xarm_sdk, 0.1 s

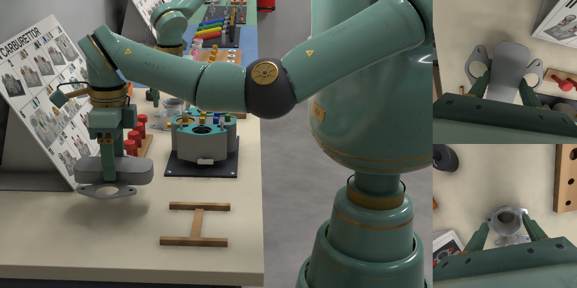R 398 -367 39, 0 0 -100, -96 28 0, 72. L 568 69 83, 0 0 -100, -28 -96 0, 60. Base. Camera 590 1008 529, -20 -89 -40, -98 22 -1
right.set_servo_cartesian([397.5, -367.5, 38.6, -180.0, 0.1, -106.0])
right.set_gripper_position(556)
left.set_servo_cartesian([567.9, 68.5, 83.1, -179.9, -0.1, -16.3])
left.set_gripper_position(462)
base.move(0.0, 0.0, 0.0)

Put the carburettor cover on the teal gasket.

right.set_servo_cartesian([397.2, -367.5, 38.6, -179.9, 0.1, -106.0])
left.set_servo_cartesian([551.0, 54.9, 113.5, -179.9, 0.0, -16.3])
left.set_gripper_position(416)
